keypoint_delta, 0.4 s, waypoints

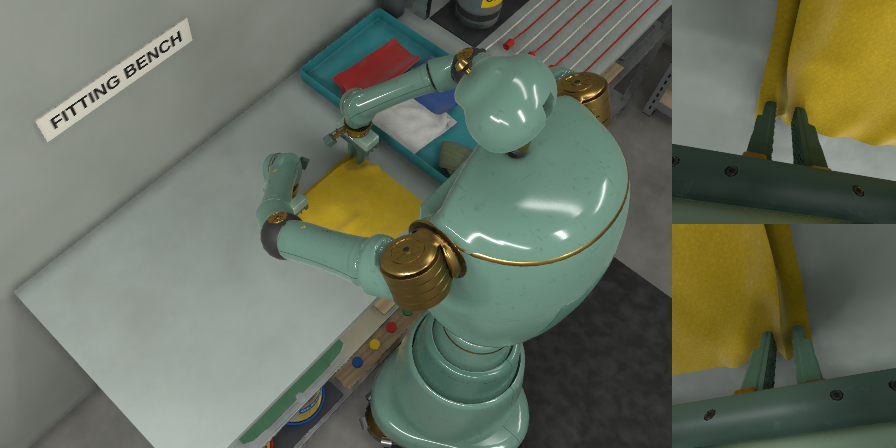R 64 1556 1092, 1 100 -1, -72 1 70, 18. L -112 1555 907, 1 100 0, 72 0 -70, 17. Base. Camera 2330, 1 87 49, 100 -1 0

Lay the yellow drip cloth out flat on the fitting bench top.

R496502505503501494492500504 L494501506506500493493500506 B500500500
